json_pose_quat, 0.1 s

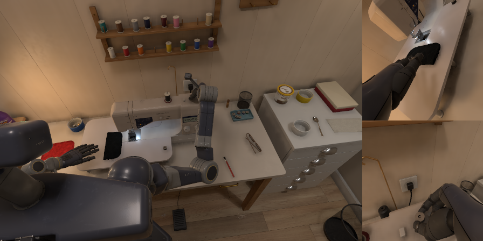R 553 -460 1056, 35 46 -82, 78 -63 -1, 5, tips 16 32 124, 16 61 125, 6 44 68, -10 42 61, -21 40 54. L 363 123 842, 15 -7 -99, -70 70 -15, 29, tips 56 -104 74, 27 -144 97, 4 -153 101, -18 -145 98, -40 -123 85. Base. Camera -173 -343 1749, 64 -5 -77, -12 -99 -4
{"right": {"position": [0.553, -0.460, 1.056], "rotation": [0.137, -0.861, -0.410, -0.270], "gripper": 0.005, "thumb": [0.016, 0.032, 0.124], "index": [0.016, 0.061, 0.125], "middle": [0.006, 0.044, 0.068], "ring": [-0.010, 0.042, 0.061], "little": [-0.021, 0.040, 0.054]}, "left": {"position": [0.363, 0.123, 0.842], "rotation": [0.054, -0.385, 0.919, -0.061], "gripper": 0.029, "thumb": [0.056, -0.104, 0.074], "index": [0.027, -0.144, 0.097], "middle": [0.004, -0.153, 0.101], "ring": [-0.018, -0.145, 0.098], "little": [-0.040, -0.123, 0.085]}, "base": [0.000, 0.000, 0.000]}

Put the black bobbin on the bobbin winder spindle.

{"right": {"position": [0.552, -0.461, 1.055], "gripper": 0.001, "thumb": [0.016, 0.035, 0.123], "index": [0.016, 0.058, 0.124], "middle": [0.006, 0.044, 0.067], "ring": [-0.010, 0.042, 0.060]}, "left": {"index": [0.027, -0.143, 0.098], "little": [-0.040, -0.122, 0.085]}, "base": [0.000, 0.000, -0.001]}
